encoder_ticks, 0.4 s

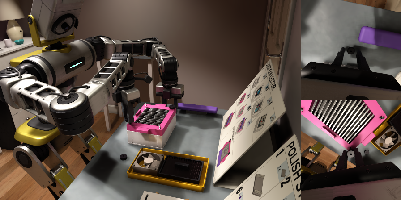R joints 88 22 -82 118 -88 98 -139, 323 -27 909, 0 0 -100, 82 -57 0, 22. L joints 77 53 -83 113 -99 90 148, 403 209 829, 0 0 -100, 100 -2 0, 37. Torso joints 332. Base. Camera 710 -734 1351, -35 83 -43, 93 36 -6
3050,2295,1120,3391,1045,3158,468,22,2921,2649,1102,3332,925,3070,3736,37,332,0,0,2048

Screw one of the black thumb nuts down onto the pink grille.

3048,2284,1117,3383,1045,3157,470,18,2921,2649,1102,3332,925,3070,3736,37,332,0,0,2048
